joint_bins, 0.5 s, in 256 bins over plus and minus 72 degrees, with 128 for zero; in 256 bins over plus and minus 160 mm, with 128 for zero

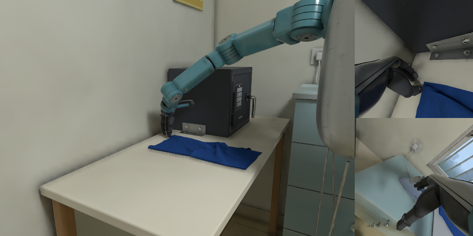R joints 123 1 -87 105 -100 96 -77, 402 76 1125, -1 0 -100, 100 0 -1, 96, tips 15 -12 123, 21 106 124, 4 106 125. L joints 80 58 141 68 -48 -56 -107, 158 771 771, 1 1 -100, -64 -77 -1, 24, tips 15 -28 124, 21 -66 125, 4 -66 125. Torso joints 295. Camera -757 176 1091, 84 50 -23, 51 -86 -1

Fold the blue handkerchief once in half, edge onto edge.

128 128 128 128 128 128 128 255 128 128 128 128 128 128 128 128 128 145 118 96 143 105 122 161 63 128 128 128 128 128 128 128 128 128 128
